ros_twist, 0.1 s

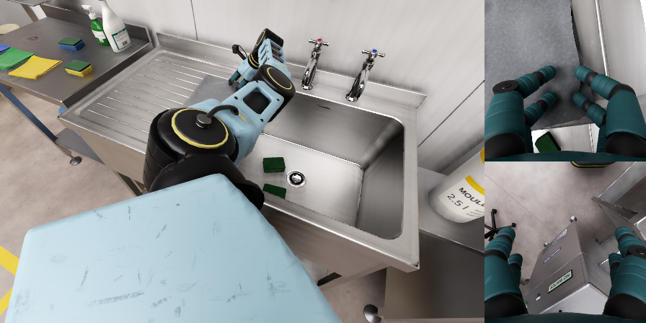R 418 -242 1168, 0 0 -100, 0 100 0, 112, tips 19 -66 131, 19 66 131, -19 66 131, -19 -66 131. L 317 788 932, -35 44 -83, 79 62 0, 20, tips 19 18 131, 19 -18 131, -19 -18 131, -19 18 130. Camera 79 70 1437, 20 56 -80, 94 -34 0

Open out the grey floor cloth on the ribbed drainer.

right_twist: {linear: {x: 0.000, y: 0.000, z: 0.000}, angular: {x: 0.00, y: 0.00, z: 0.00}}
right_gripper: {position: 0.112}
right_thumb: {thumb_x: 0.000, thumb_y: 0.000, thumb_z: 0.000}
right_index: {index_x: 0.000, index_y: 0.000, index_z: 0.000}
right_middle: {middle_x: 0.000, middle_y: 0.000, middle_z: 0.000}
right_ring: {ring_x: 0.000, ring_y: 0.000, ring_z: 0.000}
left_twist: {linear: {x: 0.004, y: 0.000, z: 0.012}, angular: {x: 0.00, y: 0.00, z: 0.00}}
left_gripper: {position: 0.018}
left_thumb: {thumb_x: 0.000, thumb_y: -0.024, thumb_z: -0.006}
left_index: {index_x: 0.000, index_y: 0.029, index_z: -0.005}
left_middle: {middle_x: 0.000, middle_y: 0.023, middle_z: -0.006}
left_ring: {ring_x: 0.000, ring_y: -0.013, ring_z: 0.010}
